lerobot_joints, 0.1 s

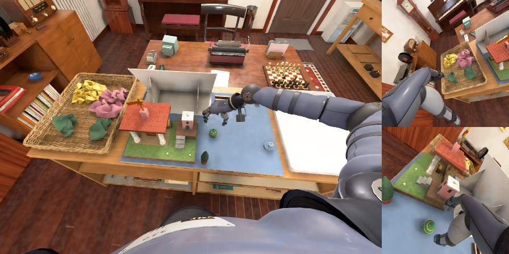R joints 60 57 -83 96 90 -39 -31, 514 -212 126, 0 0 -100, 48 88 0, 67, tips 15 5 125, 24 88 126, 6 88 125, -10 40 66, -21 39 60. L joints 7 72 39 117 80 -103 16, 398 463 464, 0 0 -100, -100 0 0, 96, tips 15 12 123, 21 -106 124, 4 -106 125, -13 -107 122, -28 -104 102. Torso joints 834. Base. Head -11 56. Camera 120 -14 713, 55 -11 -83, -20 -98 0
{"right_j1.pos": 59.5, "right_j2.pos": 56.9, "right_j3.pos": -83.2, "right_j4.pos": 96.1, "right_j5.pos": 90.2, "right_j6.pos": -39.4, "right_j7.pos": -31.5, "right_grip.pos": 70, "right_thumb_x.pos": 15.1, "right_thumb_y.pos": 5.5, "right_thumb_z.pos": 124.6, "right_index_x.pos": 23.7, "right_index_y.pos": 87.9, "right_index_z.pos": 125.6, "right_middle_x.pos": 6.1, "right_middle_y.pos": 87.8, "right_middle_z.pos": 125.0, "right_ring_x.pos": -9.9, "right_ring_y.pos": 40.1, "right_ring_z.pos": 66.2, "right_little_x.pos": -21.3, "right_little_y.pos": 39.1, "right_little_z.pos": 59.8, "left_j1.pos": 6.5, "left_j2.pos": 72.5, "left_j3.pos": 38.5, "left_j4.pos": 117.4, "left_j5.pos": 79.6, "left_j6.pos": -102.8, "left_j7.pos": 16.2, "left_grip.pos": 100, "left_thumb_x.pos": 15.0, "left_thumb_y.pos": 12.0, "left_thumb_z.pos": 123.1, "left_index_x.pos": 21.1, "left_index_y.pos": -105.6, "left_index_z.pos": 124.2, "left_middle_x.pos": 4.0, "left_middle_y.pos": -106.2, "left_middle_z.pos": 125.3, "left_ring_x.pos": -12.6, "left_ring_y.pos": -106.9, "left_ring_z.pos": 121.5, "left_little_x.pos": -28.1, "left_little_y.pos": -104.4, "left_little_z.pos": 102.2, "t1.pos": 833.8, "forward.pos": 0.0, "left.pos": 0.0, "turn_left.pos": 0.0, "pan.pos": -11.5, "tilt.pos": 56.1}

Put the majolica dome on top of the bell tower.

{"right_j1.pos": 58.2, "right_j2.pos": 55.0, "right_j3.pos": -84.6, "right_j4.pos": 91.8, "right_j5.pos": 95.4, "right_j6.pos": -38.5, "right_j7.pos": -41.2, "right_grip.pos": 71, "right_thumb_x.pos": 15.2, "right_thumb_y.pos": 5.6, "right_thumb_z.pos": 124.6, "right_index_x.pos": 23.7, "right_index_y.pos": 87.7, "right_index_z.pos": 125.6, "right_middle_x.pos": 6.1, "right_middle_y.pos": 88.0, "right_middle_z.pos": 125.1, "right_ring_x.pos": -10.0, "right_ring_y.pos": 39.8, "right_ring_z.pos": 65.7, "right_little_x.pos": -21.1, "right_little_y.pos": 39.4, "right_little_z.pos": 59.8, "left_j1.pos": 6.5, "left_j2.pos": 72.5, "left_j3.pos": 38.5, "left_j4.pos": 117.3, "left_j5.pos": 79.6, "left_j6.pos": -102.8, "left_j7.pos": 16.2, "left_grip.pos": 100, "left_thumb_x.pos": 15.0, "left_thumb_y.pos": 12.0, "left_thumb_z.pos": 123.1, "left_index_x.pos": 21.1, "left_index_y.pos": -105.6, "left_index_z.pos": 124.2, "left_middle_x.pos": 4.0, "left_middle_y.pos": -106.2, "left_middle_z.pos": 125.3, "left_ring_x.pos": -12.6, "left_ring_y.pos": -106.9, "left_ring_z.pos": 121.5, "left_little_x.pos": -28.2, "left_little_y.pos": -104.4, "left_little_z.pos": 102.2, "t1.pos": 833.6, "forward.pos": 0.0, "left.pos": 0.0, "turn_left.pos": 0.0, "pan.pos": -11.5, "tilt.pos": 56.1}
